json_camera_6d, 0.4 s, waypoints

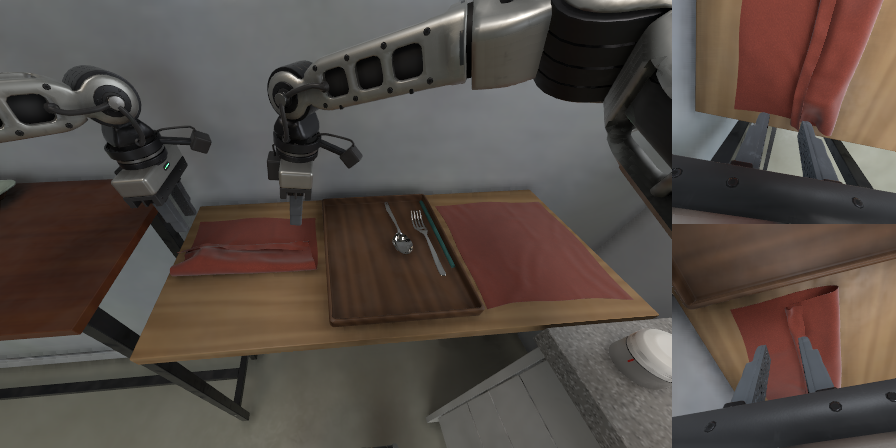R -74 -24 466, -12 71 69, 8 70 -71, 32. L -279 -12 457, 5 70 71, 8 71 -70, 32. Base. Head -5 45. Camera 396, 0 -71 -71
{"right": {"position": [-0.074, -0.024, 0.466], "rotation": [0.989, 0.034, 0.141, 0.077, 0.705, -0.705], "gripper": 0.032}, "left": {"position": [-0.279, -0.012, 0.457], "rotation": [0.996, -0.088, 0.020, 0.077, 0.708, -0.702], "gripper": 0.032}, "base": [0.000, 0.000, 0.000], "head": [-0.088, 0.785]}

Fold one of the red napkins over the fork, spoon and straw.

{"right": {"position": [-0.073, -0.034, 0.511], "rotation": [0.989, 0.034, 0.142, 0.077, 0.703, -0.707], "gripper": 0.032}, "left": {"position": [-0.280, -0.024, 0.501], "rotation": [0.996, -0.088, 0.020, 0.077, 0.709, -0.701], "gripper": 0.032}, "base": [0.000, 0.000, 0.000], "head": [-0.088, 0.785]}
